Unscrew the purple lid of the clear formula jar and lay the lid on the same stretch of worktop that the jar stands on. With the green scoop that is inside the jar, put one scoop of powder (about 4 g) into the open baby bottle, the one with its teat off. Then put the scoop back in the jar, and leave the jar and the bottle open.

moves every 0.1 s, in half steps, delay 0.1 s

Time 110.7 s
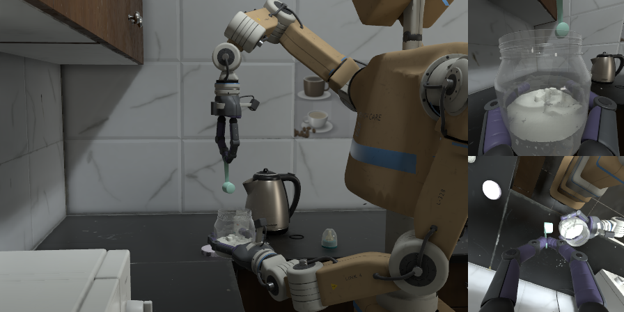C507 R494539558501600502554501416000t500494645i500506646e525454603 L494582543450486585586500551058t500541644i500465645e576569460

R518498402495436496500
R517508410495446496500
R511528433495462496500
R507548464496480499500
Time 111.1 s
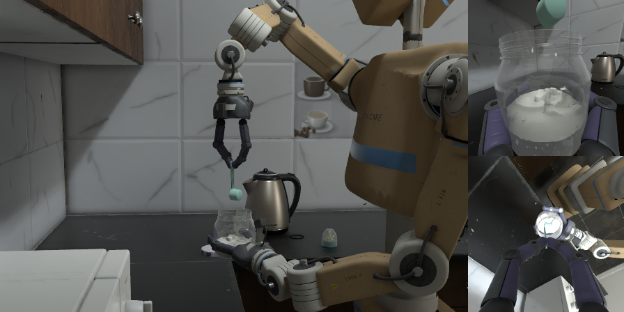C507 R498540539504600499585496447000t500494645i500506646e524454587 L494582543450485585586500551058t500541644i500465645e576569460

R503560486498492499500
R503562497
R502558501
R504552500
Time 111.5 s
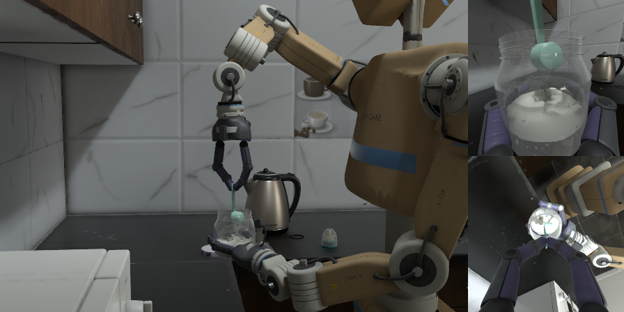C507 R498553536505600499587495452000t500494645i500506646e519461583 L494582543450486585586500551058t500541644i500465645e576570460

R504540500e489522496
R502532501e491516495
R502526501
R502524501
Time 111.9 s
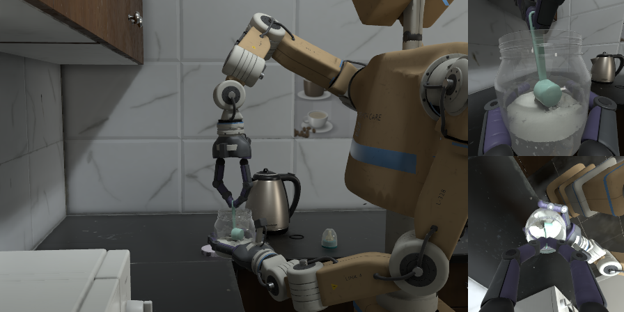C507 R498562536505600499587495452000t500494645i500506646e516466582 L495582543450486585586500551058t500541644i500465645e576569460

R504514500
hold
R503498499
hold
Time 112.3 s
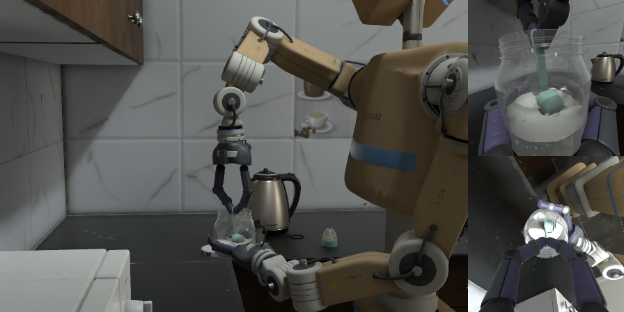C507 R498565536505600498587495452000t500494645i500506646e515468582 L494582543450486585586500551058t500541644i500465645e576569460

hold
hold
Rt500519489i500469480
Rt500506498i500490496
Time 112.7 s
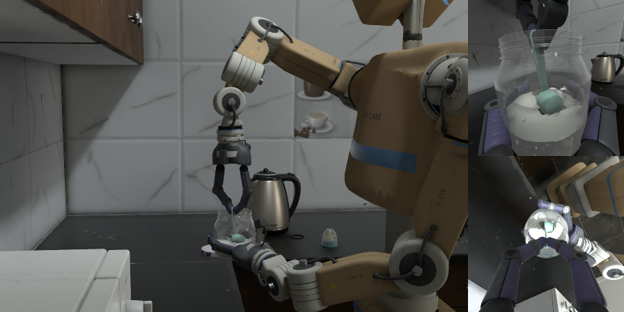C507 R498565536505600498587495452000t500494645i500506646e515468582 L494582543450485585586500551058t500541644i500465645e576569460

Rt500499500i500501500
Rt500497500i500503500
Rt500495499i500505499
Rt500492500i500508500
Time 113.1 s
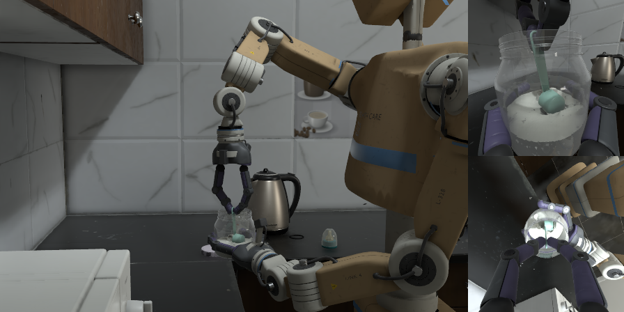C507 R498565536505600498587495452001t500491646i500509646e515468582 L494582543450485585586500551058t500541644i500465645e576569460

Ri500507500
Ri500504501
hold
hold
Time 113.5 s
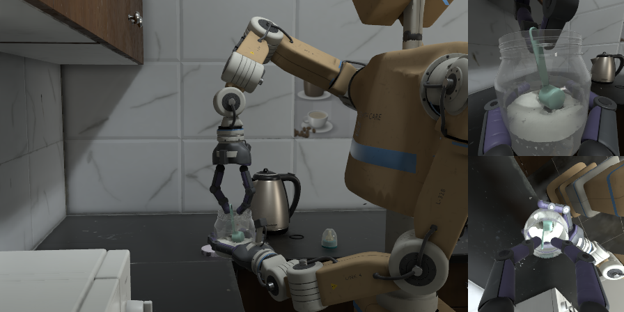C507 R498565536505600498587495452015t500484646i500516647e515468582 L494582543450486585586500551058t500541644i500465645e576569460

hold
hold
R503496503
R502496505
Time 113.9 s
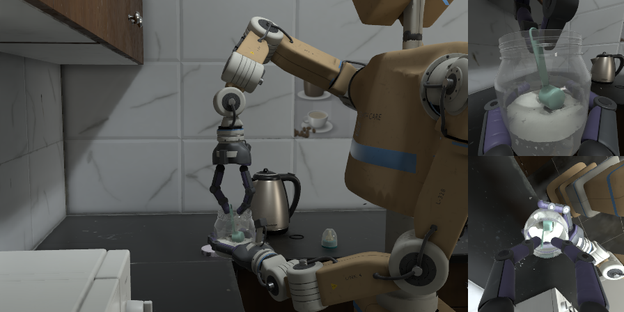C507 R498565536505600498587495452015t500484646i500516647e515468582 L494582543450486585586500551058t500541644i500465645e576569460

hold
hold
hold
hold
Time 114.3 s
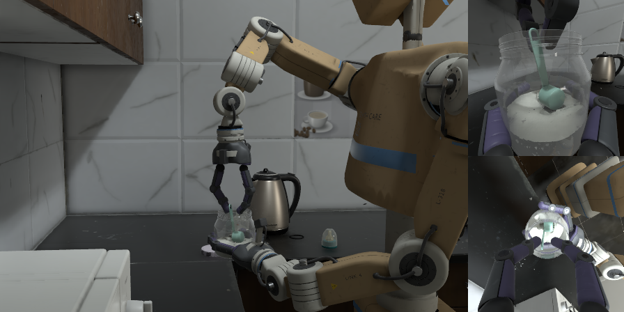C507 R498565536505600498587495452015t500484646i500516647e515468582 L494582543450486585586500551058t500541644i500465645e576569460

hold
hold
hold
hold
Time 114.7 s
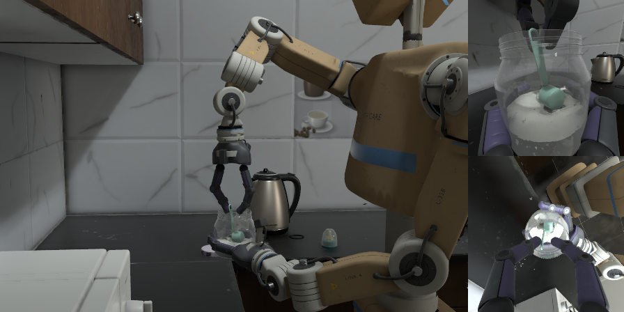C507 R498565536505600498587495452015t500484646i500516647e515468582 L494582543450486585586500551058t500541644i500465645e576569460

hold
hold
hold
hold
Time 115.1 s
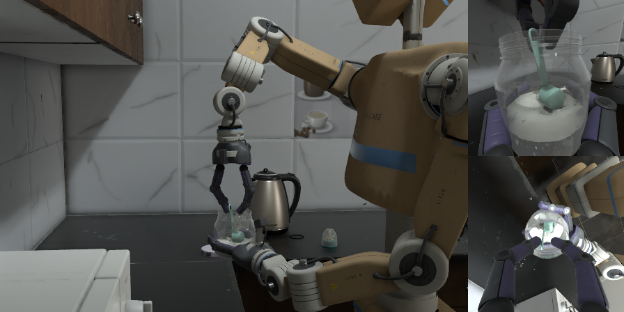C507 R498565536505600498587495452015t500484646i500516647e515468582 L494582543450486585586500551058t500541644i500465645e576569460

hold
R499488502
R496478505
R490474509
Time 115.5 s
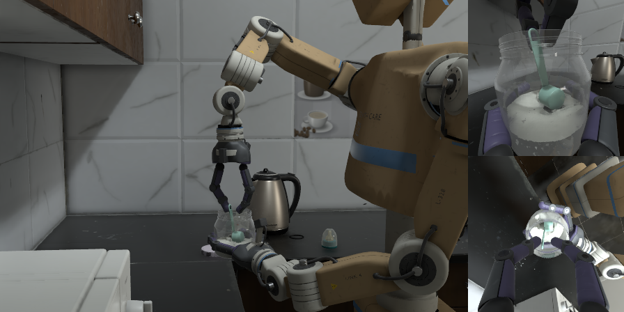C507 R497563536505600498587495452015t500484646i500516647e515467582 L494582543450486585586500551058t500541644i500465645e576569460

R486472509
R486462509
R489454506
R496468505
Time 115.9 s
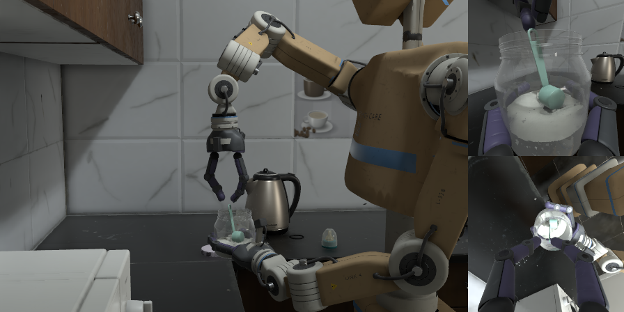C507 R494556538505600498587495452015t500484646i500516647e517463584 L494582543450486585586500551058t500541644i500465645e576569460

R501486503
hold
R503498499
hold
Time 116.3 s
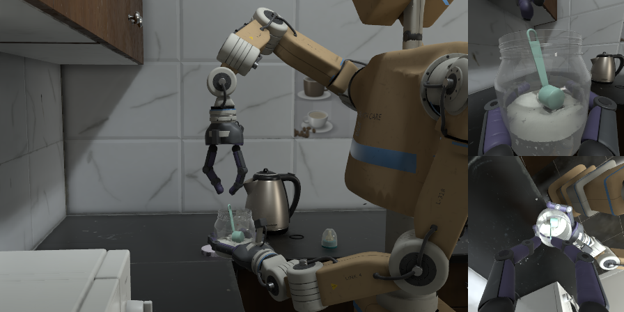C507 R493554539505600498587495452015t500484646i500516647e518462584 L494582543450486585586500551058t500541644i500465645e576569460

hold
hold
hold
hold
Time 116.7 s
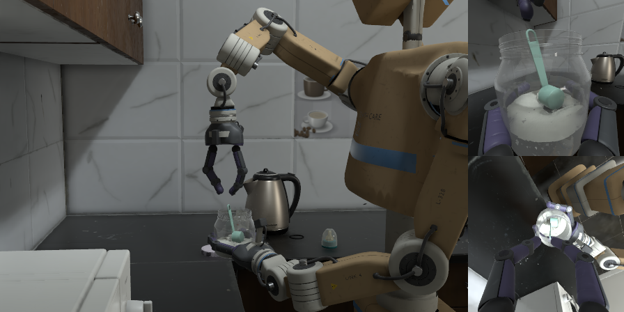C507 R494554539505600498587495452015t500484646i500516647e518462584 L494582543450486585586500551058t500541644i500465645e576569460

hold
hold
hold
hold
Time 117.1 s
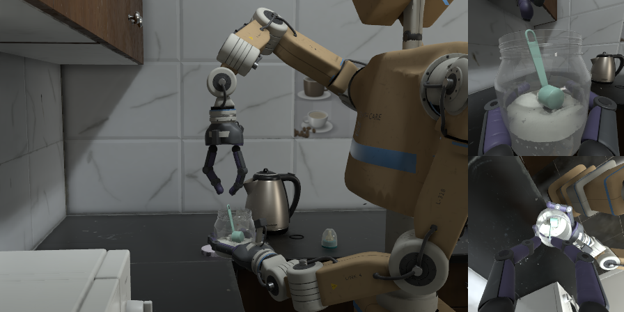C507 R494554539505600498587495452015t500484646i500516647e518462584 L494582543450486585586500551058t500541644i500465645e576569460

hold
hold
hold
hold
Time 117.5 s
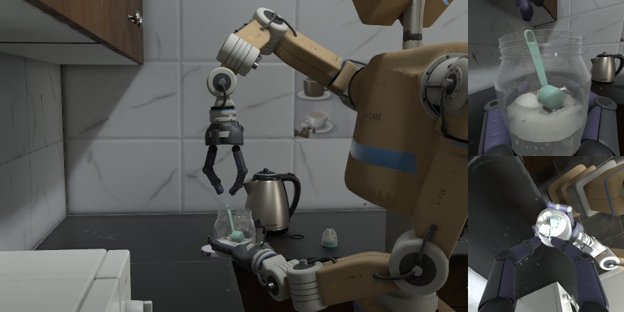C507 R494554539505600498587495452015t500484646i500516647e518462584 L494582543450486585586500551058t500541644i500465645e576569460

hold
hold
hold
hold
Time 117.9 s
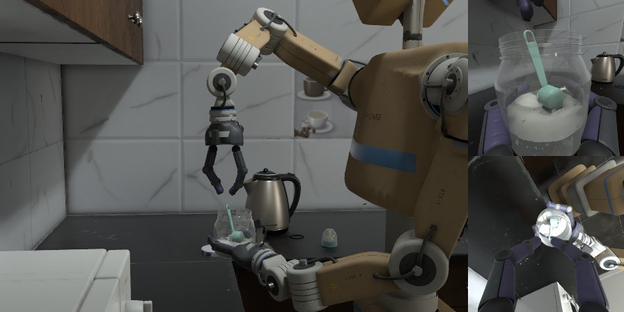C507 R494554539505600498587495452015t500484646i500516647e518462584 L494582543450486585586500551058t500541644i500465645e576569460

hold
hold
hold
hold
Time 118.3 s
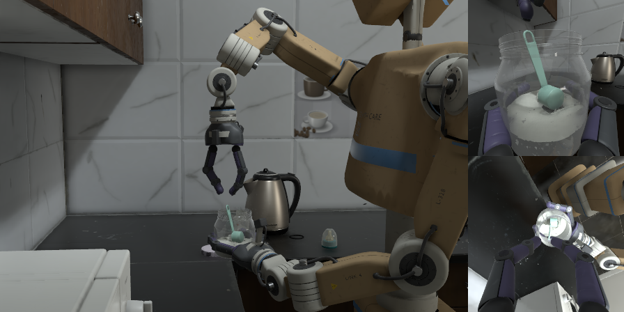C507 R494554539505600498587495452015t500484646i500516647e518462584 L494582543450486585586500551058t500541644i500465645e576569460

hold
hold
hold
hold
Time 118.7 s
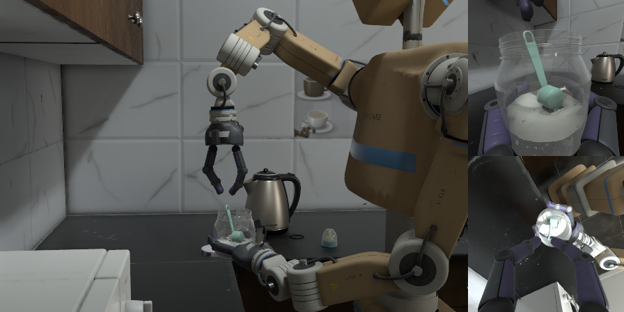C507 R494554539505600498587495452015t500484646i500516647e518462584 L494582543450486585586500551058t500541644i500465645e576569460

hold
hold
R498496499502476501500t500492501i500508500 L494496498
R494494498503454503500t500480501i500520500 L485496494
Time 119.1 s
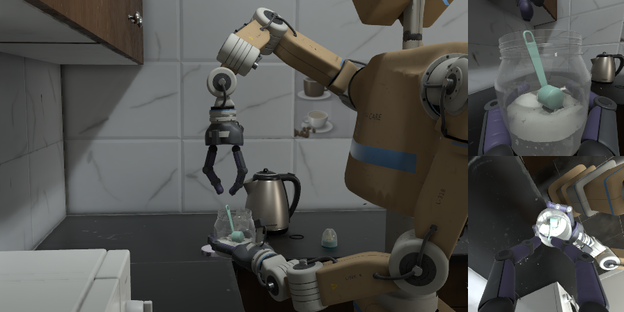C507 R493554539505600499588495453016t500484646i500516647e518462584 L494582543450486585586500551058t500541644i500465645e576569460

R493492495505444504500t500469500i500531500 L481496493
R496492494505442504500t500467499i500534499 L481498493
R496494494505440504500i500524499 L481498493
R495494496505442504500e517486472 L481496493
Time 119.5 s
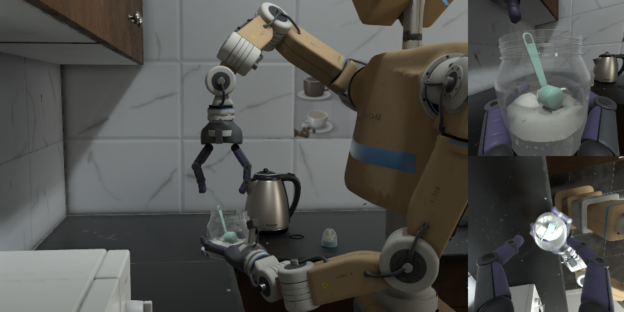C507 R492553538502600503600498492083t500449646i500548647e520460579 L490582542450485585586500551058t500541644i500465645e572568459

R494494498505444504500 L481496493498500499500
R496492499507444505500i500502500e508496479 L481496493
R495494496509444505500e505500482 L481498493
R495496496508442507500e501504485 L481496495
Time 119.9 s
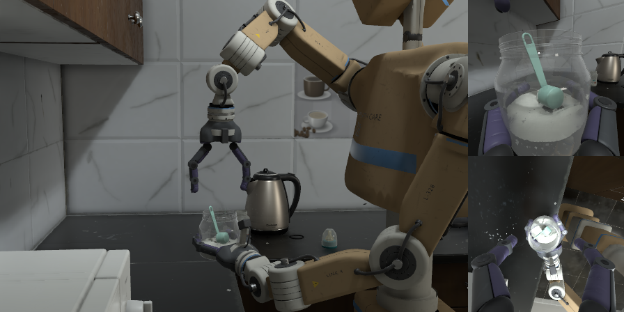C507 R490552537497600507594500533097t500443646i500556647e523458575 L486582540450486585586500551058t500541644i500465645e568567459

R495496496509442510500 L482496495
R497496497511444511500e507498488 L482496495
R496496499511444511500 L483496494
R496496499511446511500 L481496493
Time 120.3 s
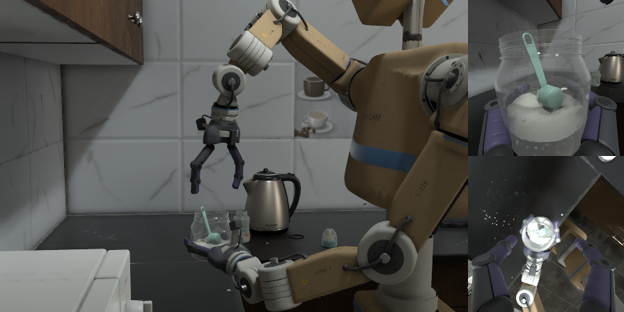C507 R488552537487599511573502569098t500443646i500557647e524457572 L481582539450486585586500551058t500541644i500465645e563565458

R496496499510446512500 L481496493
R496498499508446514500e500496506 L481496493
R496498499507444516500e493502519 L481496495
R496498499506444517500 L480498497
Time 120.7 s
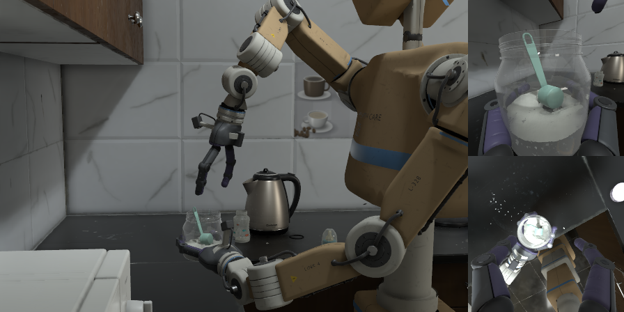C507 R486552536474596510540502592098t500443646i500557647e526455571 L477582537450486585586500551058t500541644i500465645e558562458

R496498500504446519500 L482498495
R496500500499446519500 L483496494
R497500501498446521500 L481496493
R497500501498448521500e482508547 L483496494
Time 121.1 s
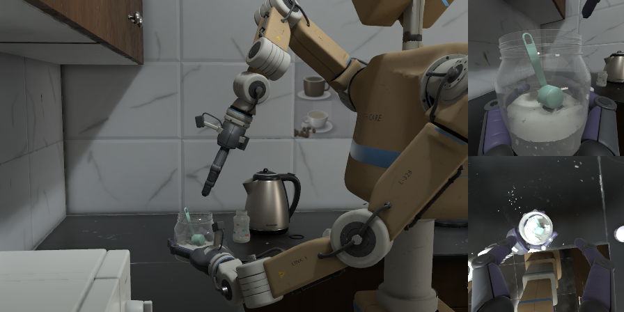C507 R484552536459591498500502600098t500443646i500557647e526453577 L472582536450486585586500551058t500541644i500465645e552559458

R496504500498448521500 L491496496
R494508500496446522500
R496512500493446523500e466544583
R497516501489448524500e458572608
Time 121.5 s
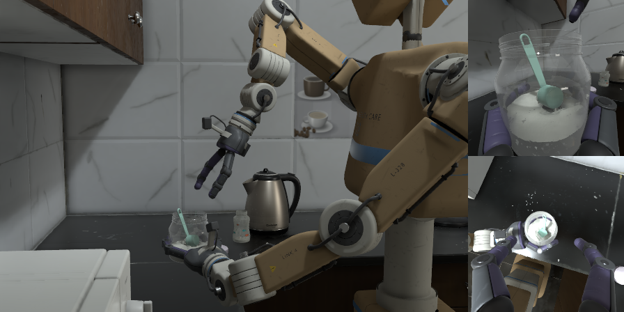C507 R482554535450584478462501592098t500443646i500557647e523455587 L470582536450486585586500551058t500540644i500465645e548555459

R496526500485450522500e463598625
R495528502485452522500e476614630
R497516503490470515500e490584588
hold
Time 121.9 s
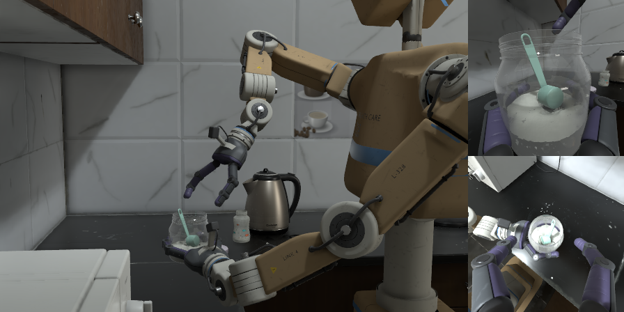C507 R481559535450573454433500574098t500443646i500557647e516472610 L470582536450486585586500551058t500540644i500465645e548556459

hold
R504498495500498500500
hold
hold
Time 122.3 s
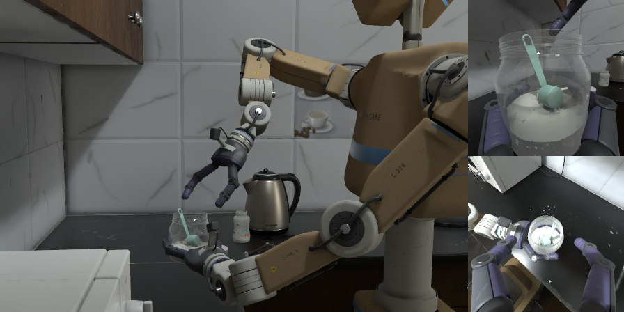C507 R481559535450572452431500572098t500443646i500557647e515477615 L470582536450486585586500551058t500540644i500465645e548555459

hold
hold
L505494498
hold
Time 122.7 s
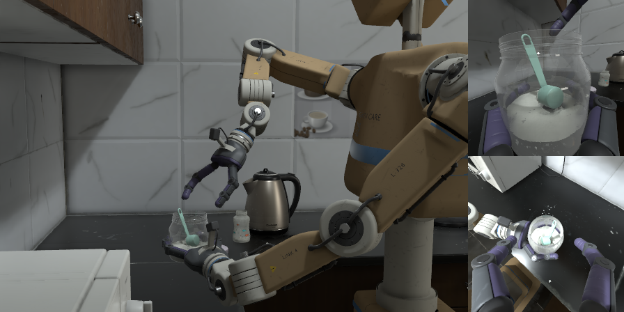C507 R481559535450572452431500572098t500443646i500557647e516477615 L470582536450486585586500551058t500540644i500465645e548555459

hold
L503494497
hold
hold
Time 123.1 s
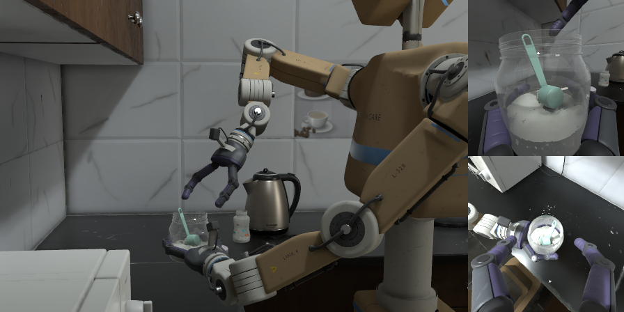C507 R481559535450572452431500572098t500443646i500557647e516477615 L470582536450486585586500551058t500540644i500465645e548555459

hold
hold
hold
hold
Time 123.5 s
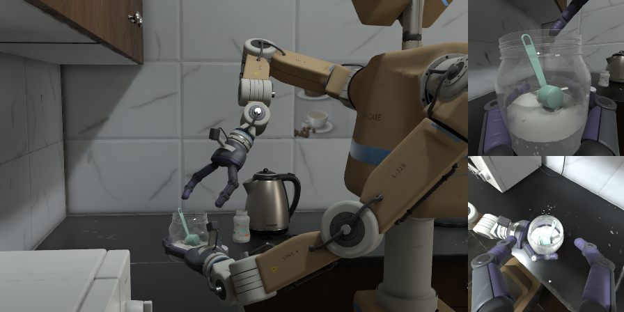C507 R481559535450572452431500572098t500443646i500557647e516477615 L470582536450486585586500551058t500540644i500465645e548555459

hold
hold
hold
hold
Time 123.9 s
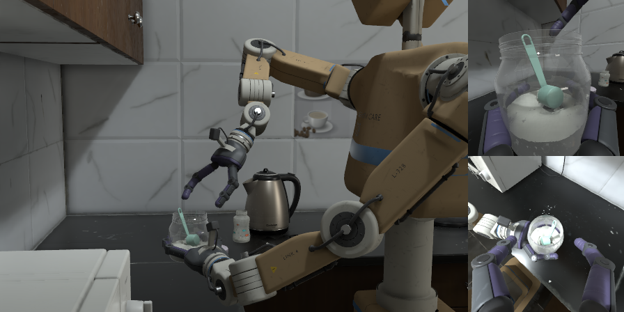C507 R481559535450572452431500572098t500443646i500557647e516477615 L470582536450486585586500551058t500540644i500465645e548555459

hold
R495516490
R486534480
R481540476
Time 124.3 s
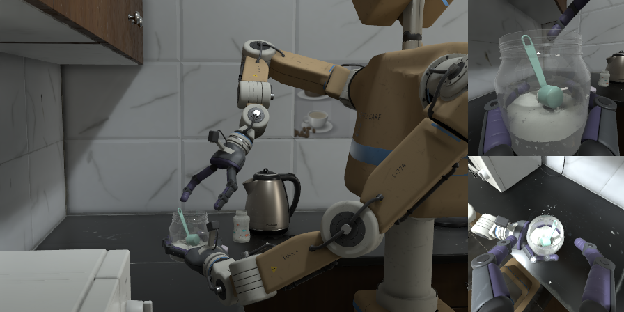C507 R480562534450572452431500572098t500443646i500557647e515478615 L470582536450486585586500551058t500540644i500465645e548555459

R481536478
R486528482 L505494498
R491518486
R497508490
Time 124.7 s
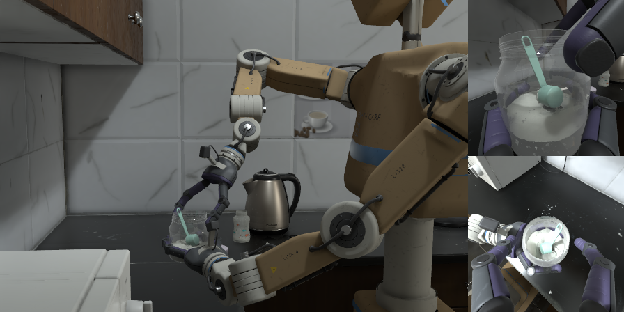C507 R475569530450572452431500572098t500443646i500557647e512485610 L470582536450486585586500551058t500540644i500465645e549556459

R501502496
hold
hold
hold
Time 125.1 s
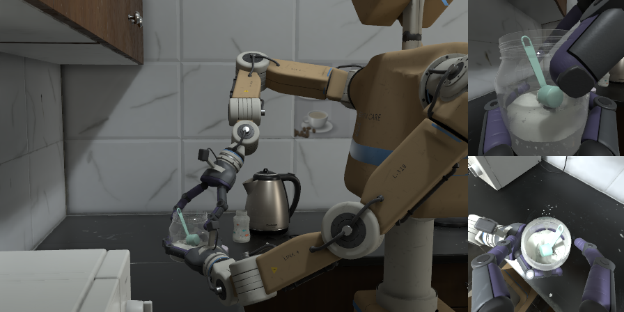C507 R475570529450572452431500572098t500443646i500557647e511486609 L470582536450486585586500551058t500540644i500465645e549556459

Rt500506500i500495500
hold
Ri500495500
Ri500495500
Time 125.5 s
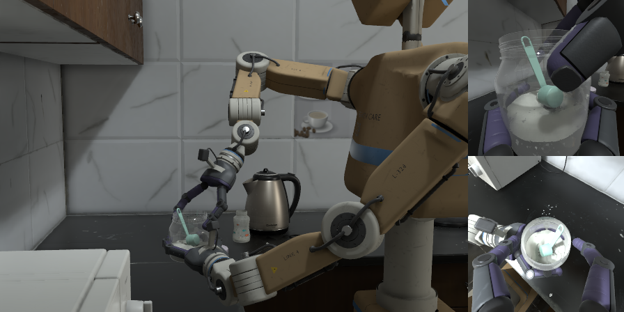C507 R475570529450572452431500572089t500448646i500553647e511486609 L470582536450486585586500551058t500540644i500465645e549556459

Ri500495500
Rt500502500i500495500
Rt500503500i500495500
Rt500504500i500495500
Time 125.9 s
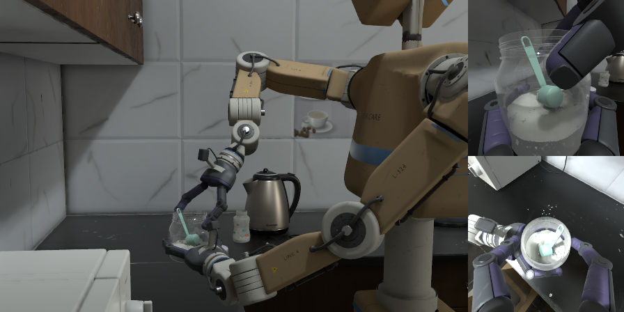C507 R475570529450572452431500572082t500449646i500548647e511486609 L470582536450486585586500551058t500540644i500465645e549556459

Rt500504500i500495500
Ri500499500
Rt500503500i500501500
Rt500507500i500486499
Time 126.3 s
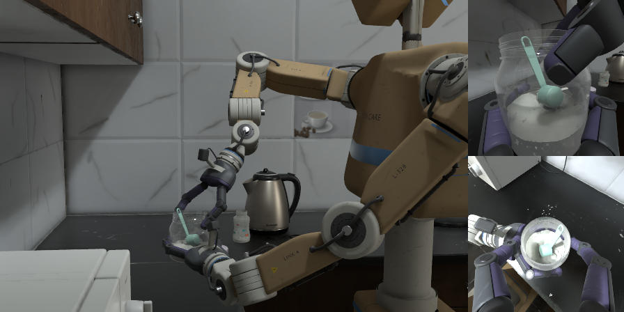C507 R475570529450572452431500572076t500453646i500546647e511486609 L470582536450486585586500551058t500540644i500465645e549556459

Rt500520498i500467494
Rt500531494i500451485
Rt500532494i500452485
R503498497t500536492i500450483
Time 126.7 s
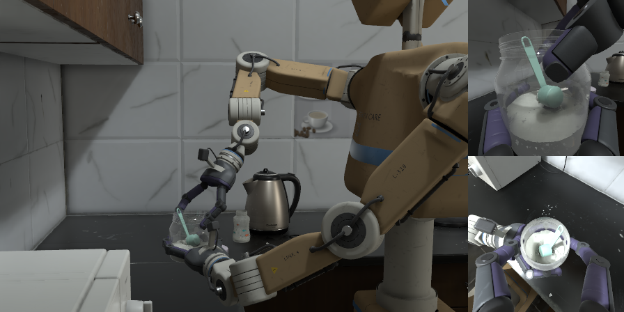C507 R475570529450572452431500572070t500455646i500542646e511486609 L470582536450486585586500551058t500540644i500466645e549556459

hold
hold
hold
hold
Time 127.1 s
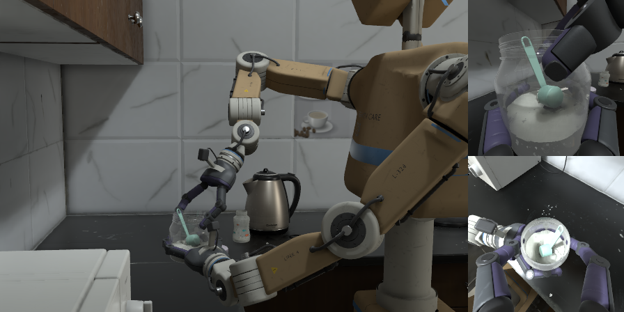C507 R475570529450572452431500572070t500456646i500542646e511486609 L470582536450486585586500551058t500540644i500465645e549556459

Lt500467492
Lt500475497i500533492
Lt500500504i500502504
Lt500521503i500474503
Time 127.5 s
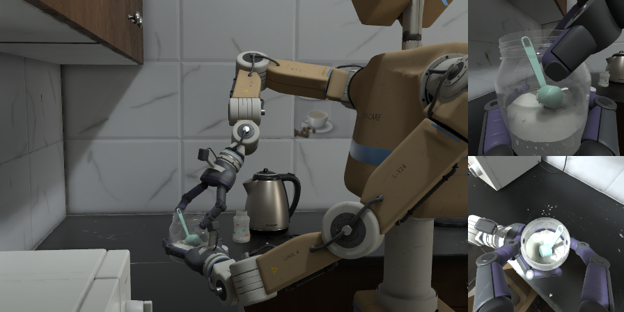C507 R475570529450572452431500572070t500456646i500542646e511486609 L470582536450486585586500551060t500542645i500465645e549556459

Lt500524501i500468501
Lt500523498i500468497
Lt500511498i500477495
Lt500503499i500489496
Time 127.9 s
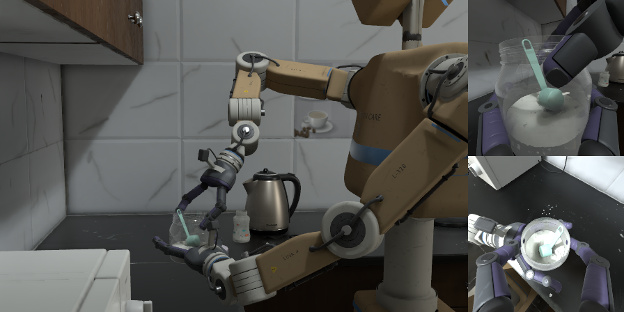C507 R475570529450572452431500572070t500456646i500542646e511486609 L470582536450486585586500551120t500568646i500432647e549556459

Lt500499500i500502500
Lt500498500i500507502
Li500507502
hold
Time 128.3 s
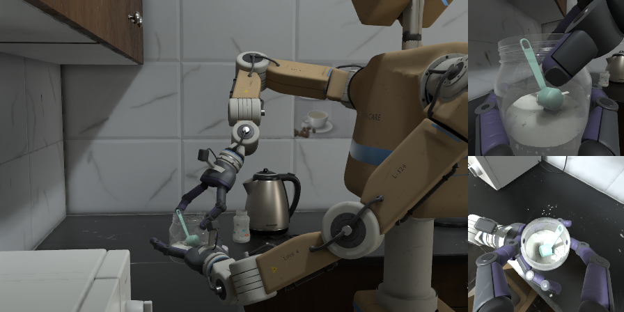C507 R475570529450572452431500572070t500456646i500542646e511486609 L470582536450486585586500551121t500568646i500430646e549556459

hold
hold
L524502466
L543506433
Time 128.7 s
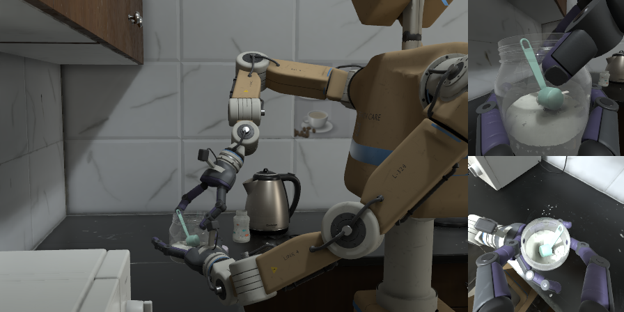C507 R475570529450572452431500572070t500456646i500542646e511486609 L470582535450486585586500551118t500567646i500433646e549556459

L554510416
L555510414
L553510418
L548508424
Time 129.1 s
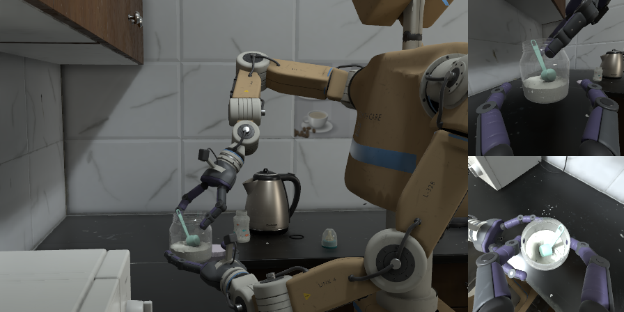C507 R475570529450572452431500572070t500456646i500542646e511486609 L480585518450487585586500551118t500567646i500433646e562565448

L532504450
hold
hold
hold
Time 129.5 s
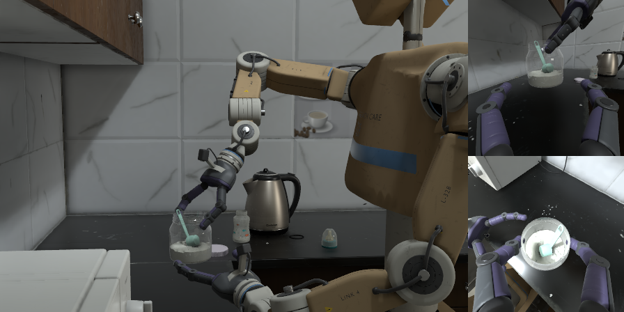C507 R475570529450572452431500572070t500456646i500542646e511486609 L485586510450486585586500551118t500567646i500433646e569567441

L504496501
hold
hold
hold
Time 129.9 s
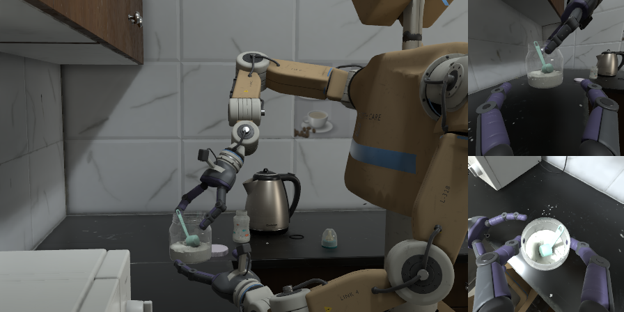C507 R475570529450572452431500572070t500456646i500542646e511486609 L485586510450486585586500551118t500567646i500433646e569567441

hold
hold
hold
hold
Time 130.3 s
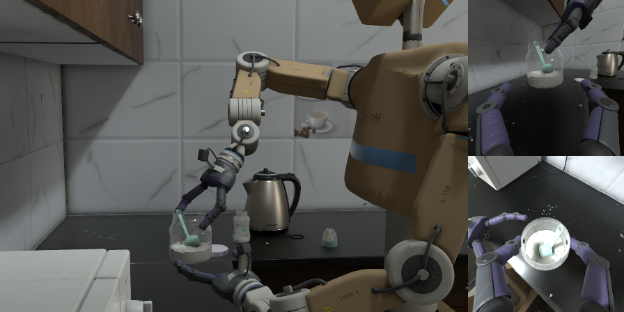C507 R475570529450572452431500572070t500456646i500542646e511486609 L485586510450486585586500551118t500567646i500433646e569567441

hold
hold
hold
hold
